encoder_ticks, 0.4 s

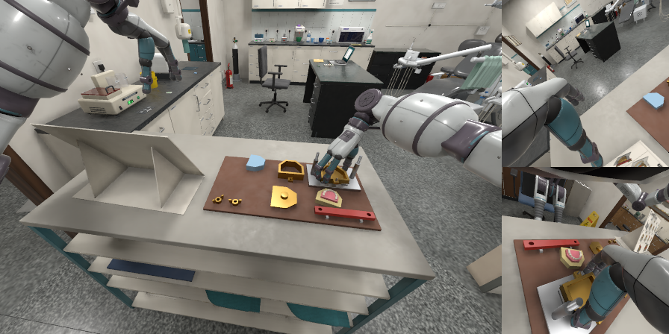R joints 114 24 -91 55 124 -96 -106, 822 -115 51, 0 0 -100, -73 68 0, 96, tips 20 -2 153, 31 109 155, 4 119 155. L joints 96 61 -30 100 66 -98 23, 736 460 348, 0 0 -100, -100 0 0, 119, tips 21 14 152, 30 -130 154, 6 -130 154. Torso joints 424. Camera 223 25 508, 75 22 -63, 29 -96 0
3346,2321,1008,2670,3462,959,842,96,20,-2,153,31,109,155,4,119,155,3141,2741,1711,3183,2801,931,2308,119,21,14,152,30,-130,154,6,-130,154,424

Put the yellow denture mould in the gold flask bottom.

3349,2322,1011,2673,3463,956,846,107,21,-5,153,30,121,154,6,121,155,3141,2741,1711,3183,2801,931,2308,119,21,14,152,30,-130,154,6,-130,154,424
